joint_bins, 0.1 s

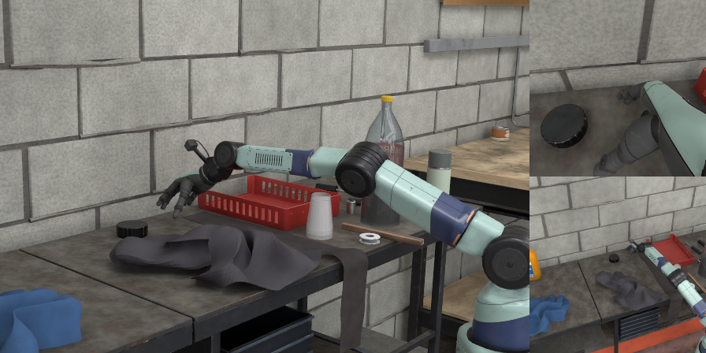R joints 26 65 -28 31 37 38 36, 786 -455 961, 55 21 -81, 36 -93 0, 96, tips 15 -12 123, 23 106 124, 6 106 125, -10 41 66, -21 39 59. Camera 687 1647 1524, -7 -97 -22, -100 7 2

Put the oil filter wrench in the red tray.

127 132 127 123 129 125 136 255 128 128 128 128 128 128 128 128 128 128 128 128 128 128 128
